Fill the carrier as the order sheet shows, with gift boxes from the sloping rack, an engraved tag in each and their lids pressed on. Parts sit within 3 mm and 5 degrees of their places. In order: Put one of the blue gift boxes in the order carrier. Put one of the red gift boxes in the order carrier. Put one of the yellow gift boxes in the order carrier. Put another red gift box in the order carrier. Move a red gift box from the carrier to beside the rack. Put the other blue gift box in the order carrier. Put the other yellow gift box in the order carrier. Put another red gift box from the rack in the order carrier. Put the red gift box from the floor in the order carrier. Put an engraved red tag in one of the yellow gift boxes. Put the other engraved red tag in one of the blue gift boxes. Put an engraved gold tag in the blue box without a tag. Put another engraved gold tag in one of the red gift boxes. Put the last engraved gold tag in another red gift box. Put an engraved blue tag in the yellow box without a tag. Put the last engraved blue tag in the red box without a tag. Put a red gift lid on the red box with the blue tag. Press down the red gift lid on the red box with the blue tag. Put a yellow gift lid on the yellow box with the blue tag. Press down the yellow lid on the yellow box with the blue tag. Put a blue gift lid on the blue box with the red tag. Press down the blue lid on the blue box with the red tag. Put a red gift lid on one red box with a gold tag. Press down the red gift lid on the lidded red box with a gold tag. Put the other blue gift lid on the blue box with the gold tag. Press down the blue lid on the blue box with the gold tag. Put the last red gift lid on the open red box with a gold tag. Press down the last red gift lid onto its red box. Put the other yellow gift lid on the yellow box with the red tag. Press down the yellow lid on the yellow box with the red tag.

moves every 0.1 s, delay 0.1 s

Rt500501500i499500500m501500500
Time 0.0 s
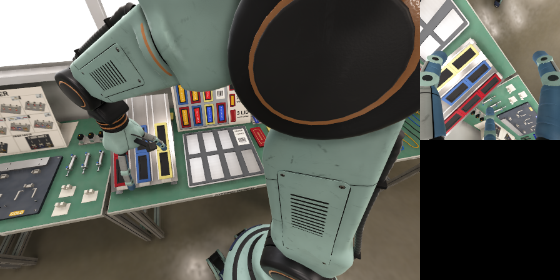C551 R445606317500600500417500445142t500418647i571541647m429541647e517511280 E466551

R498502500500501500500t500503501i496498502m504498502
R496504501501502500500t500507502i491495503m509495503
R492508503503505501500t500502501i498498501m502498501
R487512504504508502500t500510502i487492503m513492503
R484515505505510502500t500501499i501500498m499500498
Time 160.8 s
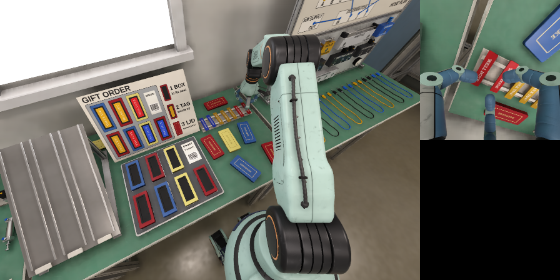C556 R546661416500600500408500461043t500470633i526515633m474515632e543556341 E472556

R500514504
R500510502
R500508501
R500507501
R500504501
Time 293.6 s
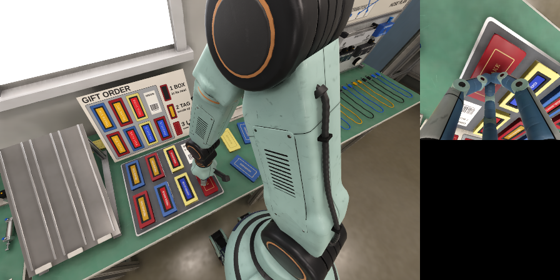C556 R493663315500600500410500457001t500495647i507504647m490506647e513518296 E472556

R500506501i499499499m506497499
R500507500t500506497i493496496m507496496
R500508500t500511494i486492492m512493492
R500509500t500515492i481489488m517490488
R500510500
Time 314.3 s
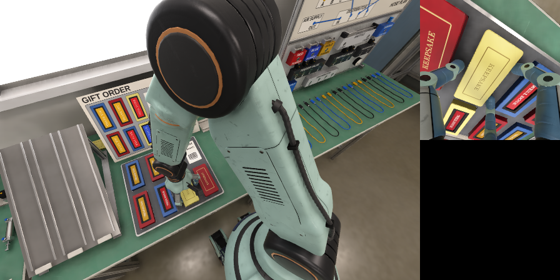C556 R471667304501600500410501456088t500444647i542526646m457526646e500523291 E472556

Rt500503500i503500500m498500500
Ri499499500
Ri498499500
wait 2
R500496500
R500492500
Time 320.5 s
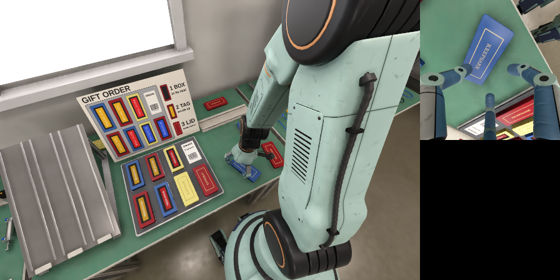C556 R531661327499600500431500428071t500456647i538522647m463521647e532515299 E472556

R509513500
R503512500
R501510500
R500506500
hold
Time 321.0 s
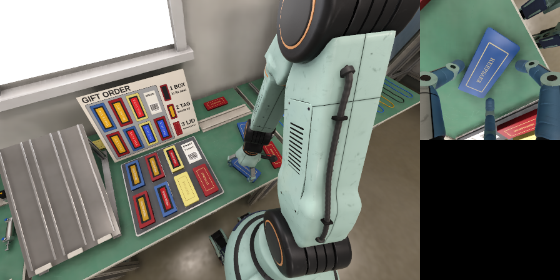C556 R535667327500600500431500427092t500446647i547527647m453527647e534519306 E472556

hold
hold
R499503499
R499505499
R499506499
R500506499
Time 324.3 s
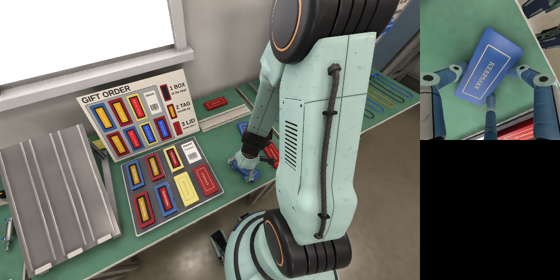C556 R534669326500600500431500427066t500451647i532520646m468521645e533521310 E472556

R497484504
R494481505
R488481503500501500500t500512498i498494499m502494499
R481485501500503500500t500510499i500494500m500494500
R472492498499506500500t500509499i502495500m498495500
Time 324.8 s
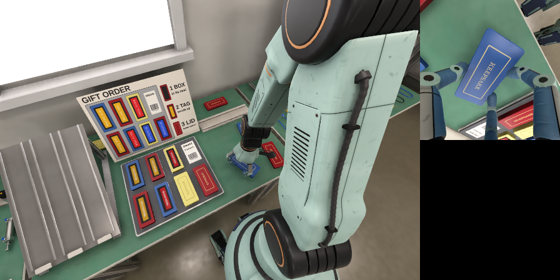C556 R531660328500600501431501428065t500453647i530522645m470522646e533515300 E472556

R464496496499508500500t500508499i502496500m498495500
R460498492500508501500i502496500m498495500
R458499489500508501500
R458499486500508501500t500509499i501494499m500494499
R459499485500507501500i500494499
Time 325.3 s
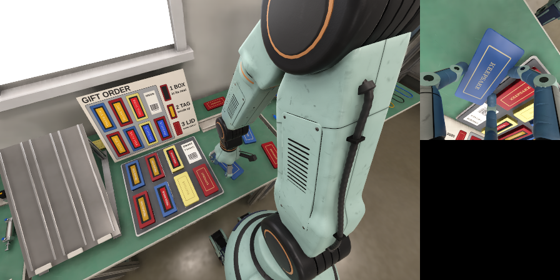C556 R512658325501600500422501438067t500452647i531522646m469522646e525514295 E472556

R459499482500505501500
R460499480499504501500t500510499i499494500m501494499
R460500479499504501500t500511499i498493500m502493499
R460501477500504501500i498493499
R461501477500503501500
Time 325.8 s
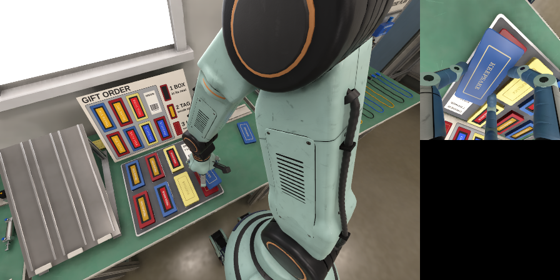C556 R490657315501600501416501445066t500452647i531522646m469522646e516515291 E472556

R462501478499503501500i500494499m501493499
R463501479499503501500t500510499m500494500
R463502480499503500500
R463502480499504500500
R464501481500504501500
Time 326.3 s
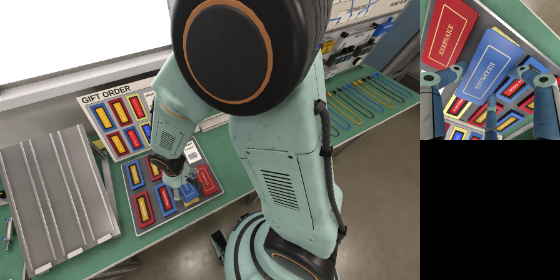C556 R469658304501600501413501450066t500452647i531522646m469522646e505518287 E472556

R469501482
R476501484499502501500
R483503489
R488506494500501500500
R493508496
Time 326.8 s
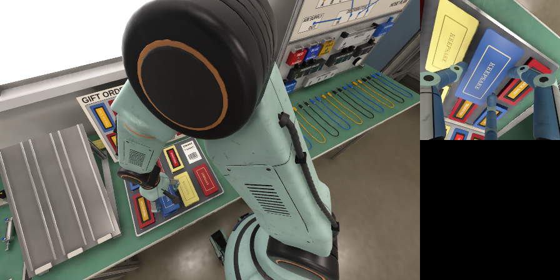C556 R454658295500600501411501455066t500452647i531522646m469522646e497521284 E472556

R497509498
R499509499
R499507500500500501500i501494500
hold
R500501500
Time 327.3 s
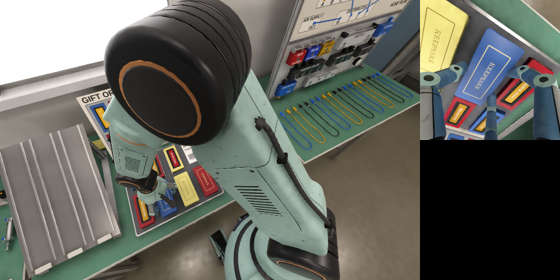C556 R451663294500600501411501455066t500452647i531522646m469522646e493524284 E472556

hold
hold
R501501501
R501502501
R500502500
R500501500
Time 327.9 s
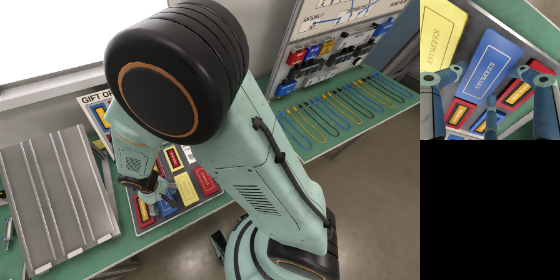C556 R452664294500600501411500455067t500452647i532522646m469522646e493525284 E472556

Rm499493499
hold
hold
R500501500
R499503500t500511498i500493499m501493499
R499504501t500512498i499493499
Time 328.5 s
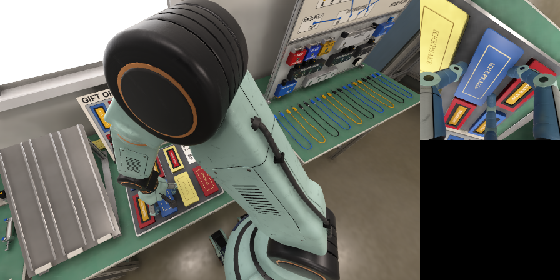C556 R452664294500600501411500455067t500452647i531522646m469521646e492525285 E472556

R500504501m501492499
R500504500
R500504500
hold
hold
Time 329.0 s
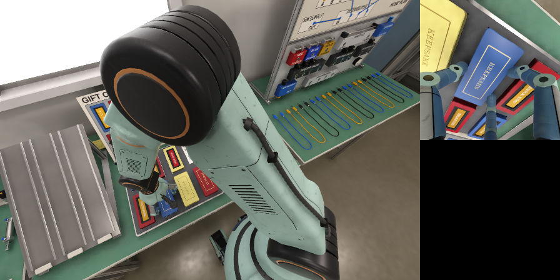C556 R451666294500600501410500455066t500452647i531521646m469521645e491526285 E472556

hold
Rt500506500i500496500m500496500
Rt500499500i500499500m501500500
Rt500498500i502501500m498501500
Rt500496500i504502500m496502500
Rt500491500i515507501m485507501
Rt500491500i516506501m484506501
Rt500497499i511504500m489504500
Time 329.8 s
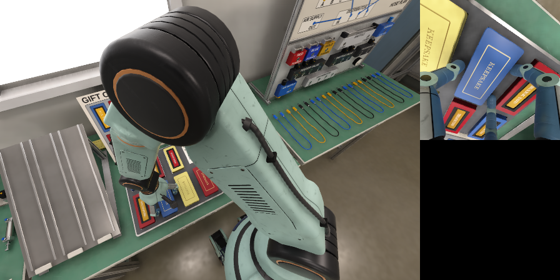C556 R452666294500600501410500455084t500444647i540526647m461526646e491527285 E472556

Rt500503500i504501500m496500500
Rm499499500
hold
Ri500499500
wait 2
R500497500
R500493499
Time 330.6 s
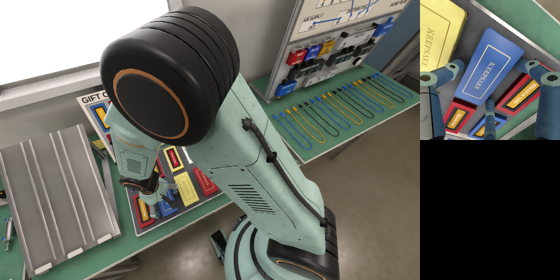C556 R452666294500600501410500455093t500445647i547527647m453527646e491526285 E472556

R500491499
R500490499t500505500i496497500m504497500
R501492500t500509500
R502496501t500511500i491495500m509495500
R503499501t500511500i490494500m511494500
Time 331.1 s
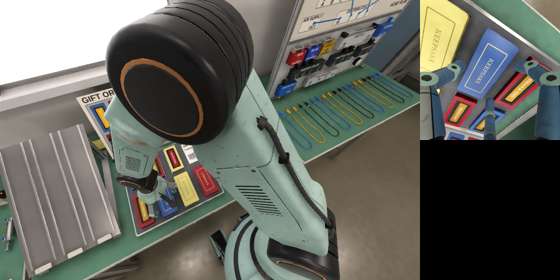C556 R452662294500600501411500455086t500450647i544525647m456525646e494524284 E472556

R503500501t500512500i490494500m511494500
R503500501t500512500i489494500m510494500
R503500501t500513500i489494500m510494500
R503499501t500513500i489494500m510494500
R503499501t500506500i495497500m504498500
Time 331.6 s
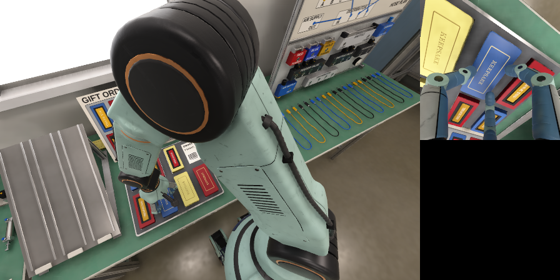C556 R453662295500600501410500455051t500469647i530517647m470517647e495523284 E472556

R503500501t500506500i495497500m505498500
Rt500506500i495497500m505498500
R501500500
R501500500t500506500i495497500m504497500
R501502500t500506500i495497500m504497500
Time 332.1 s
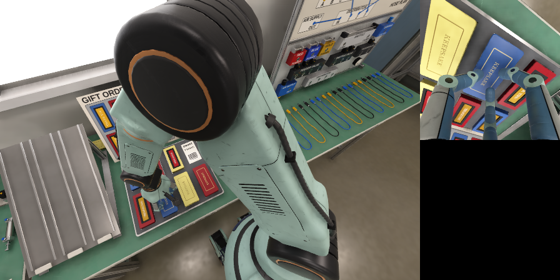C556 R455662295500600501411500455029t500480647i521512647m479513647e495523284 E472556

R500504500t500506500i495497500m504497500
R500505500t500506500i495497500m505497500
R500505500t500506500i495497500m505497500
R500504500t500506500i495497500m505497500
R499504499t500506500i495497500m505497500
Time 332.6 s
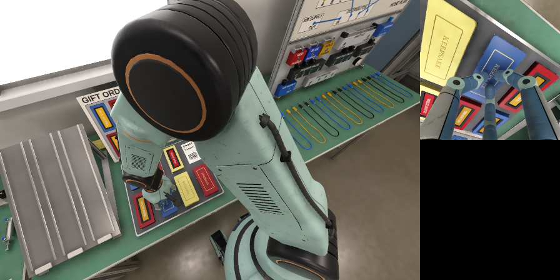C556 R455663295500600501410500455013t500490647i514508647m485509647e494524285 E472556

R499505499i495497500m505497500
R500506500t500502500i496498500m505498500
R500508500i496498500m504498500
R500510500i495497500m505497500
R500511500
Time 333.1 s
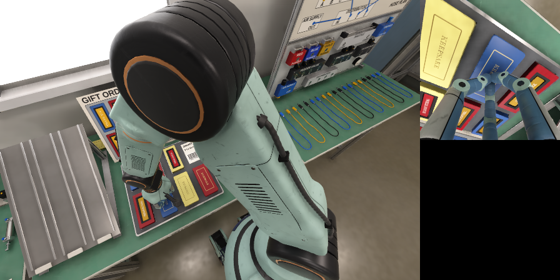C556 R454664295500600501410500455000t500495647i508504647m492505647e493524285 E472556

R500512500i497499500
R501513500t500506497i493496496m507496496
Rt500511494i487493492m513493492
Rt500515492i483490488m517491488
hold
R500511500i484490489
R500507500t500513493
R500502500
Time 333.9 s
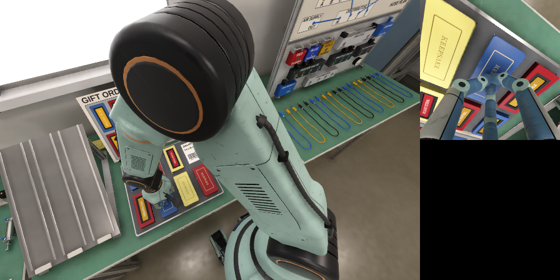C556 R454664295500600501410500455000t500496646i506505646m494505646e493524285 E472556

R502493501
R505486503m515490490
R515487509t500508495i489493493m511493493
R526494515500501500500t500499499i498498498m502498498
R535499521500502500500t500487500i509504500m491504500
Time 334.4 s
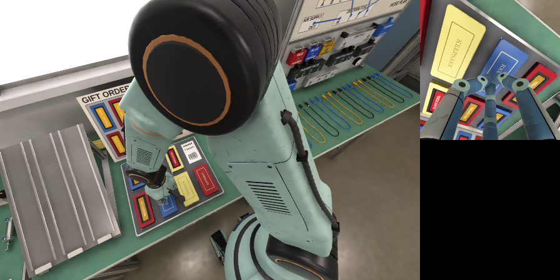C556 R459659298500600501410500456000t500495646i506505646m493505646e499521285 E472556

R541500525500502500500t500492500i504502500m496502500
R544500526500502499500t500485500i513508501m487508501
R545499527500502499500t500494500i506503501m495503501
R544500527t500485500i514508500m486508500
R544500527500502500500t500495500i505503500m495503500
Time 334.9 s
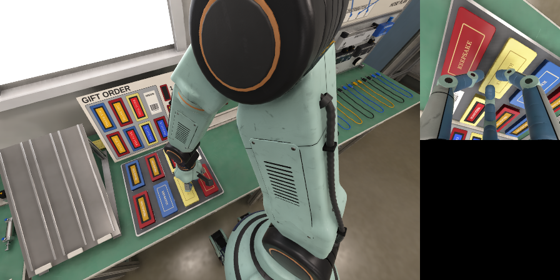C556 R482659311499600500409500459024t500480646i517510647m483510647e510517290 E472556

R544499527t500485500i513508500m487508500
R545499526500502499500t500495500i505503500m495503500
R546499523t500485500i513508500m487508500
R547499521501502499500t500496500i505502500m495502500
R546500520501502499500t500489500i510506500m490505500
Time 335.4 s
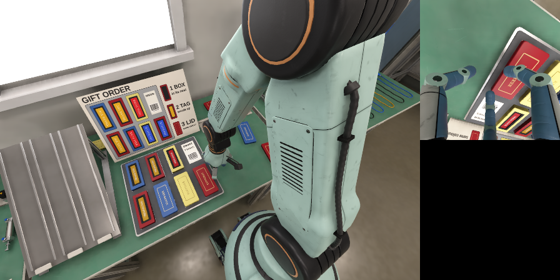C556 R507659325499600500408499462057t500463647i531518647m469518647e522516296 E472556

R546501519t500496500i505502500m495502500
R547501518500502499500t500492500i507504500m493504500
R548501516
R548501514500502499500t500494500i505503500m495503500
R547500514t500495500i505503500m495503500
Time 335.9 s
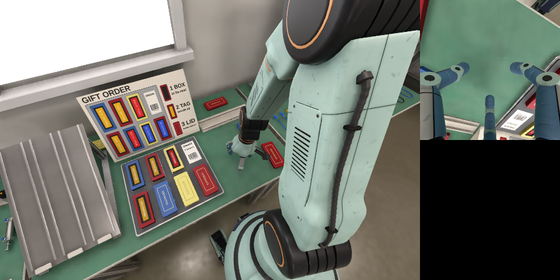C556 R532659334499600500406499465076t500453647i540523647m460523647e533516300 E472556

R548501514501502499500t500496500
R548503514501502499500t500496500i504503500m496503500
R548504514500502499500
R545504513t500497500i503502500m497502500
R536504510500501499500
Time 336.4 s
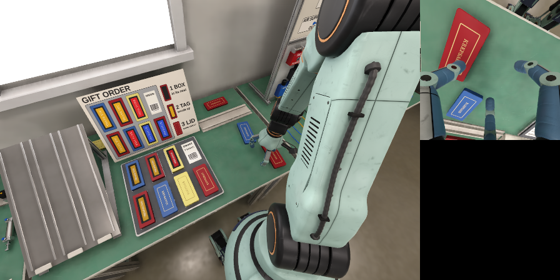C556 R556660341499600500405499468088t500448647i545526647m455526647e545518306 E472556

R526506507
R516510504500501498500
R508513502
R502513501
R501511501
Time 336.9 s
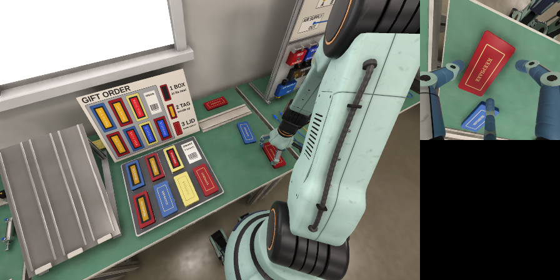C556 R569665344500600500405500470092t500446647i547527647m453527647e552522312 E472556

R500506500
hold
hold
hold
R500502501
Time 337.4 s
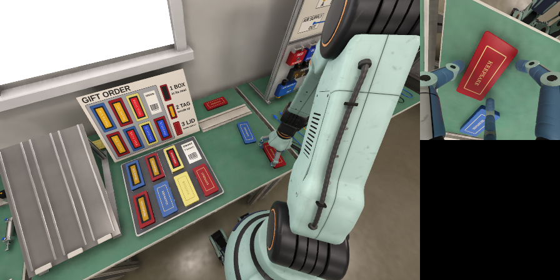C556 R569667344500600500405500470092t500446647i547527647m453527647e553524314 E472556

R499505502
R499506501
R499506500
R500505500
R500505500
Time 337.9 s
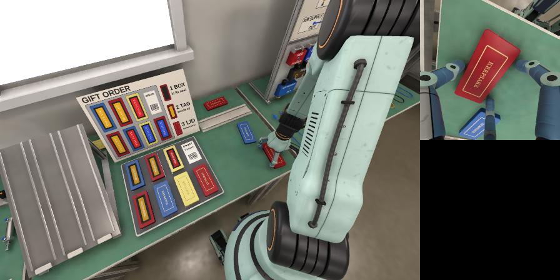C556 R568669345500600500405500470092t500446647i547527647m453527647e553526316 E472556

hold
R500501500
hold
hold
Rt500512500i490494500m510494500
R500501500t500503500i497498500m503498500
